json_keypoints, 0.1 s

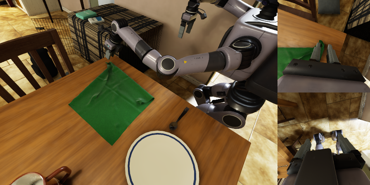R 403 18 889, 0 0 -100, 0 -100 0, 94. L 607 489 827, 41 6 -91, 15 -99 0, 24. Camera 40 888 1278, 42 -51 -75, -73 -68 6
{"right": {"points": [402.9, 17.6, 1008.7, 403.0, 74.7, 888.7, 402.9, -39.3, 888.7]}, "left": {"points": [557.0, 481.7, 936.2, 609.9, 467.8, 827.2, 603.4, 511.2, 827.4]}}

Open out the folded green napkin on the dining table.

{"right": {"points": [402.8, 17.7, 1008.7, 402.9, 74.7, 888.8, 402.8, -39.3, 888.7]}, "left": {"points": [524.4, 481.5, 939.2, 578.8, 475.6, 830.2, 566.0, 517.5, 830.4]}}
